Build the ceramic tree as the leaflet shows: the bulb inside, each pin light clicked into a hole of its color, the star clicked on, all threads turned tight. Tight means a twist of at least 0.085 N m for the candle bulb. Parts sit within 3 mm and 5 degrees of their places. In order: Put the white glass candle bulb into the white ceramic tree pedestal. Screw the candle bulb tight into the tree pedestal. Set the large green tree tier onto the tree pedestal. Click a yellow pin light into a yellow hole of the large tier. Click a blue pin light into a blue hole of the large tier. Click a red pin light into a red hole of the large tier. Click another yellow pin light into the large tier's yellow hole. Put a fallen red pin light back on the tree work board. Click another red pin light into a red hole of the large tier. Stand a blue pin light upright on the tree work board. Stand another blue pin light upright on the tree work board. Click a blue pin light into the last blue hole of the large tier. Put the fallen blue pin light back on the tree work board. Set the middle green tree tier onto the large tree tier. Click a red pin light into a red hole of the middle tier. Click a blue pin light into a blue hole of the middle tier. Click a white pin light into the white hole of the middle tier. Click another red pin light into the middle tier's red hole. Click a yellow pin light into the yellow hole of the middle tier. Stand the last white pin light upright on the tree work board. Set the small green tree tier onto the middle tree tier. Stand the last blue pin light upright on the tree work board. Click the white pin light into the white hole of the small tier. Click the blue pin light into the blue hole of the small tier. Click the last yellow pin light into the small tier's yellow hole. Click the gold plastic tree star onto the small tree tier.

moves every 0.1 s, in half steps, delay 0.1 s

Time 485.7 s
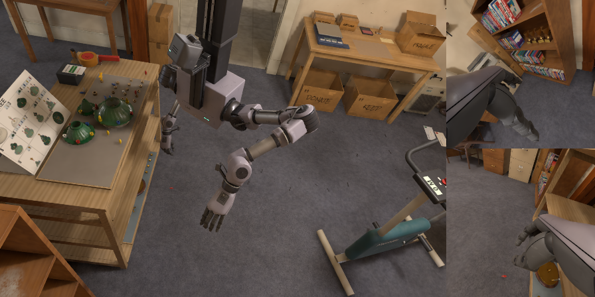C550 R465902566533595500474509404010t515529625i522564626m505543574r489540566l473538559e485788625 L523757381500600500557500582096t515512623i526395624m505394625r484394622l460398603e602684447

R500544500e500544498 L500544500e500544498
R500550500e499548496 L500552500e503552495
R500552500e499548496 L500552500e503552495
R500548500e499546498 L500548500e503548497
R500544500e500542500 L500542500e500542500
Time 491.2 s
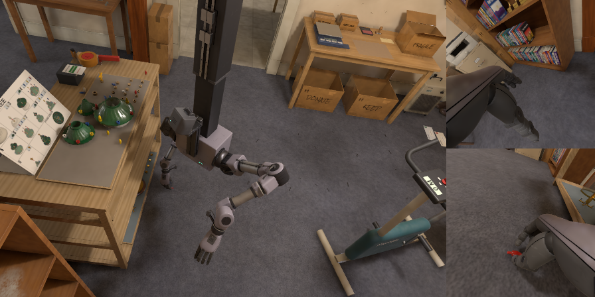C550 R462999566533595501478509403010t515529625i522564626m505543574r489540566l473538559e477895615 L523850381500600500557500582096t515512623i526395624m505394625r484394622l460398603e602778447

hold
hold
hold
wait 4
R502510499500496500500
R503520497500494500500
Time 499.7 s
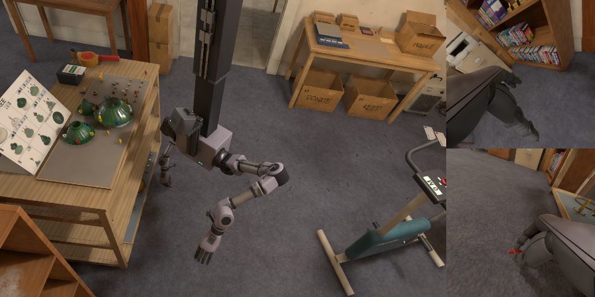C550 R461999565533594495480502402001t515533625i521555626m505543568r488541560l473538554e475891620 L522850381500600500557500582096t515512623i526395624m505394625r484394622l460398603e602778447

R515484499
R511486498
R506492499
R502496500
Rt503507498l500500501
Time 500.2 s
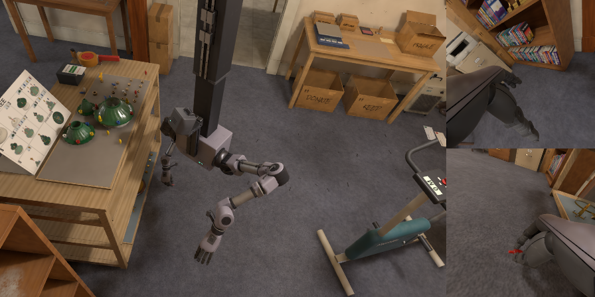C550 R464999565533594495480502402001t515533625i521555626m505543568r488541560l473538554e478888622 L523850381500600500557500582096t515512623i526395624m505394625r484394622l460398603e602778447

hold
hold
R500498500 L500496500
R500490500e498492501 L500490500e500490500
R500482500e498484500 L500484500e500484500
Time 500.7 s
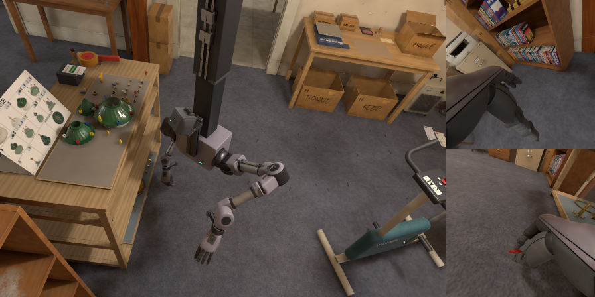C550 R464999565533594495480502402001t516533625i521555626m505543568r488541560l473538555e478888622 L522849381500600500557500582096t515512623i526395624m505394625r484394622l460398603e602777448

R500476500e498476500 L500476500e500476498
R500472500e498472500 L500472500e500470500
R500464500e498464500 L500462500e500464500
R500458500e500458500 L500458500e500458500
R500452500e500452502 L500450500e498452501
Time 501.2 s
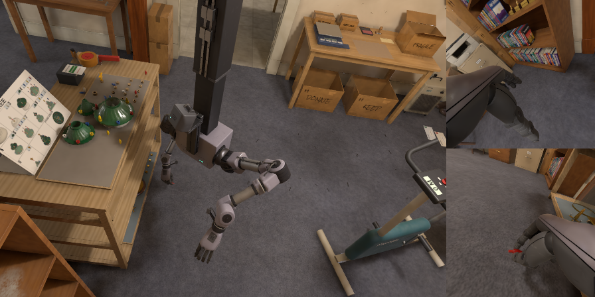C550 R464995565533594495480502402001t516533625i521555626m505543568r488541560l473538555e478879622 L522842381500600500557500582096t515512623i526395624m505394625r484394622l460398603e602769448

R500446500e501448504 L500446500e495446505
R500446500e501450506 L500446500e495446505
R500452500t500506498e500454502 L500454500e498454501
R500456500e500456500 L500456500e500456500
R500458500e498458500 L500458500e500458500
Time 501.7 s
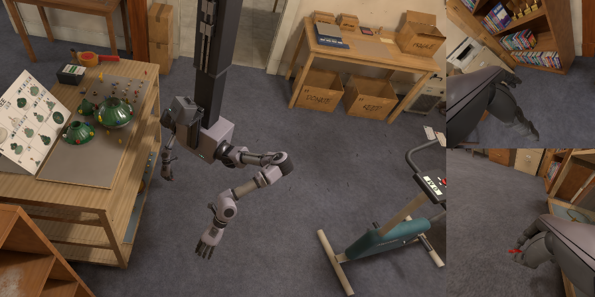C550 R464983565533594495480502402001t516533625i521555626m505543568r488541560l473538555e478869623 L522830381500600500557500582096t515512623i526395624m505394625r484394622l460398603e601758448

R500458500e498458500 L500458498e500458498
R500460500e499460498 L500460500e500460498
R500456500e500456500 L500456500e500456500
R502454500e500456502 L500454500e500454502
R502456500e500456500 L500456500e500456500
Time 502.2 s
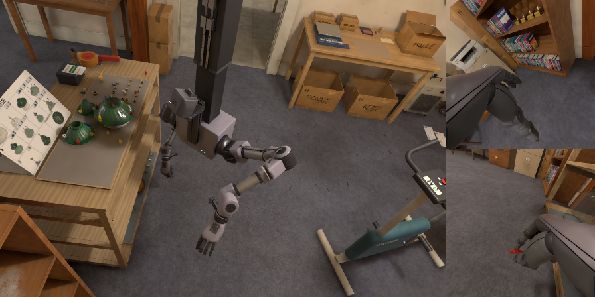C550 R464972565533594495480502402001t515533625i521555626m505543568r488541560l473538555e478857623 L522818381500600500557500582096t515512623i526395624m505394625r484394622l460398603e601746448

R500456500e498456500 L500456500e500456500
R499456498t502506499i499493498e498458500 L500458500e500458498
R500458500e498460500 L500458500e500460498
R500456500e500458500 L500456500e500456500
R502456500e500456500 L500456500e500456500
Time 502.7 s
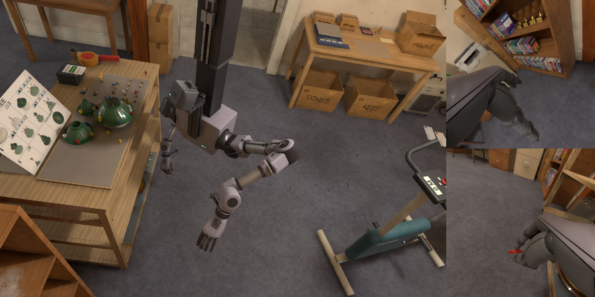C550 R464960565533594495480502402001t515533625i521555626m505543568r488541560l473538555e478846623 L522807381500600500557500582096t515512623i526395624m505394625r484394622l460398603e601735448

R500458500e498458500 L500458500e500458500
R500460500e498460500 L500460500e500460498
R500454500e498456501 L500454500e500454502
R500456500e498458500 L500456500e500456500
R500458500e499458498 L500458500e500458498
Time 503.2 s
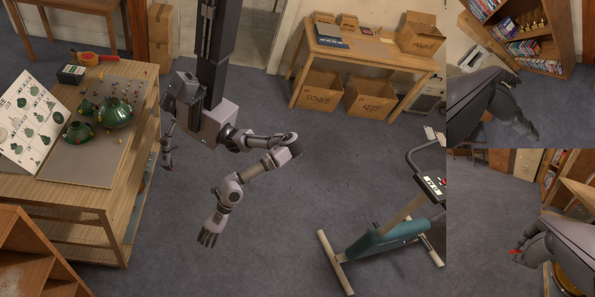C550 R464948565533594495480502402001t515533625i521554626m505543568r488541560l473538555e478832623 L522794381500600500557500582096t515512623i526395624m505394625r484394622l460398603e601721449

R500458500e498458500 L500458500e500458498
R500458500e498458500 L500458500e500458500
R500456500e500458502 L500456500e500456502
R500458500e498460500 L500458500e500458500
R500456500e498456500 L500456500e500456500
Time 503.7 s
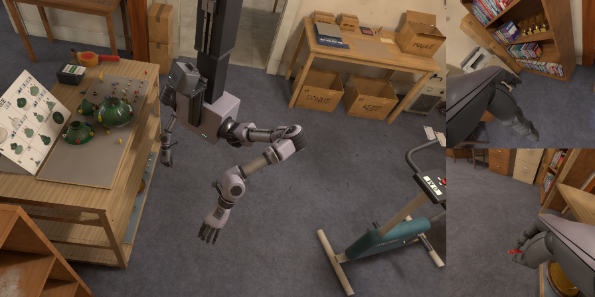C550 R464938565533594495480502402001t515533625i521554626m505543568r488541560l473538555e478823623 L523785381500600500557500582096t515512623i526395624m505394625r484394622l460398603e601713448

R500458500e498458500 L500458500e500458498
R500456500e498458500 L500456500e500458500
R500456500e500456500 L500456500e500456502
R500458500e498458500 L500456500e500458500
R500458500e498458500 L500458500e500458500
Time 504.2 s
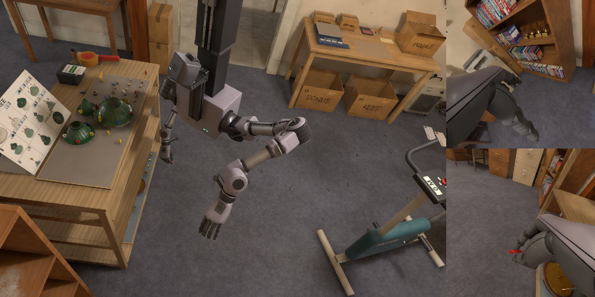C550 R464925565533594495480502402001t515533625i521554626m505543568r488541560l473538555e478810623 L522772381500600500557500582096t515512623i526395624m505394625r484394622l460398603e601699448

R500460500e498460500 L500460500e500460500
R500456500e500458500 L500458500e500458500
R500456500e500456500 L500456500e500456500
R500456500e500458500 L500456500e500456500
R500460500e499458498 L500458500e500458498
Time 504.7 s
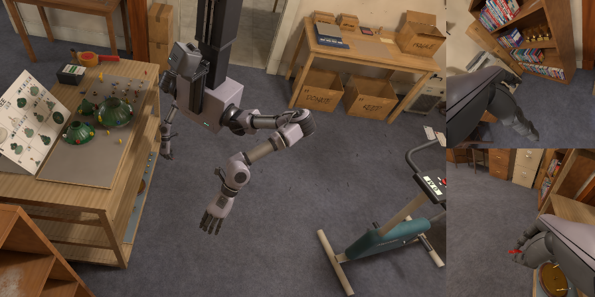C550 R464914565533594495480502402001t515533625i521554626m505543568r488541560l473538555e478799623 L523761381500600500557500582096t515512623i526395624m505394625r484394622l460398603e601688448

R500464500e497462495 L500464500e503464495
R500472498e498470493 L500474500e506474491
R500478500e499476496 L500478500e503478495
R500486500e498484500 L500486500e500484498
R500492500 L500494500
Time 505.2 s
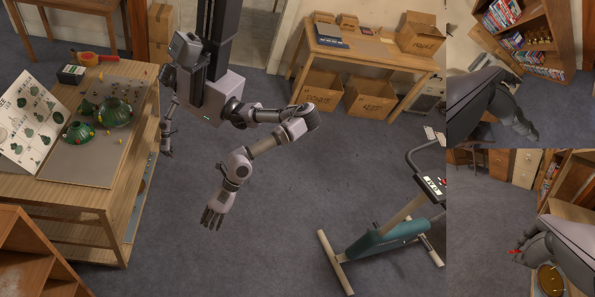C550 R464907565533594495480502402001t515533625i521554626m505543568r488541560l473538555e478791622 L523753381500600500557500582096t515512623i526395624m505394625r484394622l460398603e602681447

hold
hold
hold
L500498500
R500494500 L500494500
R500488500e498488500 L500488500e500488500
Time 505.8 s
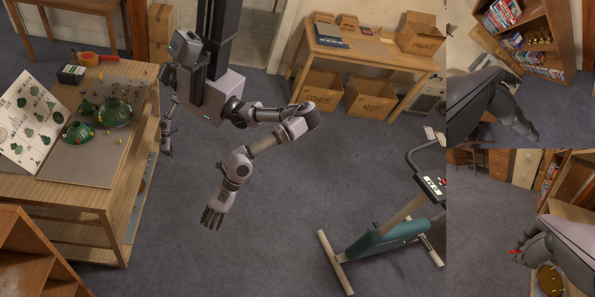C550 R464906565533594495480502402001t515533625i521554626m505543568r488541560l473538555e478791622 L523753381500600500557500582096t515512623i526395624m505394625r484394622l460398603e602681447

R500482500e498480500 L500480500e500480498
R500476500e497474497 L500474500e500474498
R500470500e498470500 L500470500e500470500
R500462500e498462500 L500462500e500462500
R500454500e500456502 L500456500e500456500
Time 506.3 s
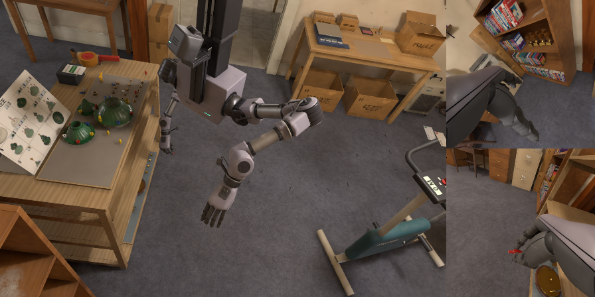C550 R464900565533594495480502402001t515533625i521554626m505543568r488541560l473538555e478786622 L523746381500600500557500582096t515512623i526395624m505394625r484394622l460398603e602675447

R500450498e499452504 L500450500e497450503
R500446500e501450506 L500446500e494446507
R500448502e501450506 L500448500e495448505
R500454502e500454502 L500454500e498454501
R500460500e498460500 L500460500e500460498
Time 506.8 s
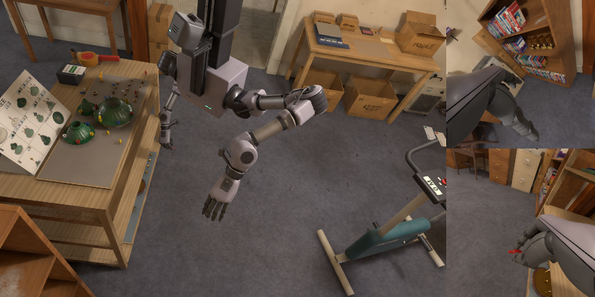C550 R464885565533594495480502402001t515533625i521554626m505543568r488541560l473538555e478771623 L523732381500600500557500582096t515512623i526395624m505394625r484394622l460398603e601660448

R500458498e498458500 L500458500e500458500
R500456498e500458500 L500456500e500456500
R500456500e500456500 L500456500e500456500
R500456500e500456502 L500456500e500456500
R500456500e498456500 L500456500e500456500
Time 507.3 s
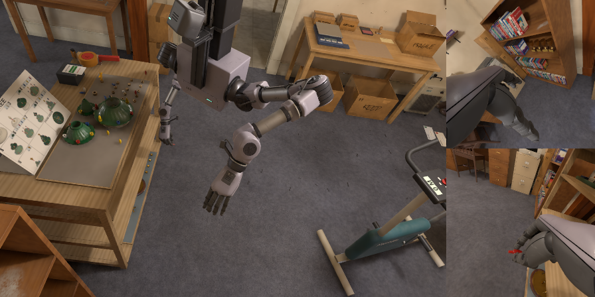C550 R464874565533594495480502402001t515533625i521554626m505543568r488541560l473538555e478760623 L523721381500600500557500582096t515512623i526395624m505394625r484394622l460398603e601649448

R500454500e500456500 L500454500e500454500
R500458500e498458500 L500458500e500458498
R500454500e500454502 L500454500e500454500
R500456500e498458500 L500458500e500458500
R500456500e500456500 L500456500e500456500
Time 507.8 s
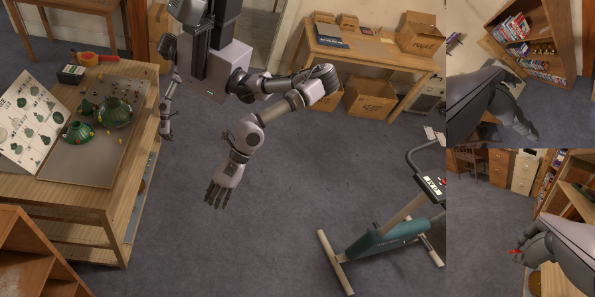C550 R464862565533594495480502402001t515533625i521554626m505543568r488541560l473538555e478748623 L523709381500600500557500582096t515512623i526395624m505394625r484394622l460398603e601637448

R500460500e499460498 L500460500e500460498
R500456500e500456500 L500456500e500456500
R502456500e500456500 L500456500e500456500
R502454500e500456502 L500454500e500454502
R500456500e498456500 L500456500e500456500
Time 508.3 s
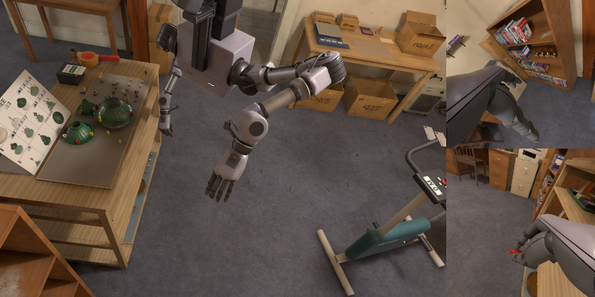C550 R464851565533594495480502402001t515533625i521554626m505543568r488541560l473538555e478737623 L523698381500600500557500582096t515512623i526395624m505394625r484394622l460398603e601626448

R500454500e498456500 L500454500e500454500
R500458500e498456500 L500456500e500456498
R500456500e498456500 L500456500e500456500
R500454500e498456501 L500456500e500456500
R500456500e498458500 L500458500e500458500
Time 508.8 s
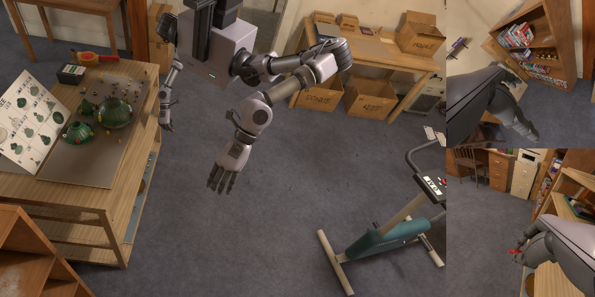C550 R464841565533594495480502402001t515533625i521554626m505543568r488541560l473538555e478727623 L523687381500600500557500582096t515512623i526395624m505394625r484394622l460398603e601616448

R500458500e498458500 L500458500e500458500
R500458500e498458500 L500458500e500458500
R500456500e498458500 L500456500e500456500
R500456500e498456500 L500456500e500456500
R500456500e498456500 L500454500e500456500
